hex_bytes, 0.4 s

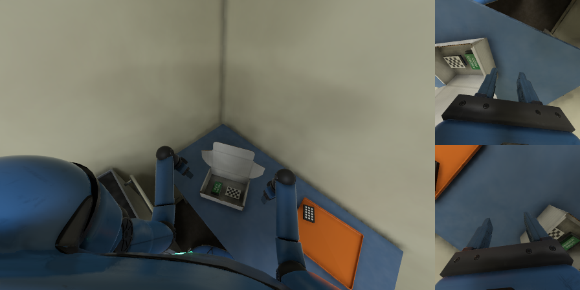R 273 782 294, -1 100 0, -92 0 -38, 68. L -169 762 425, 30 95 8, -76 19 62, 44. Base. Camera 893, 0 77 64, 100 0 0

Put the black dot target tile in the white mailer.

ADC45280D7F1807B6753C800800800800800800890800800800
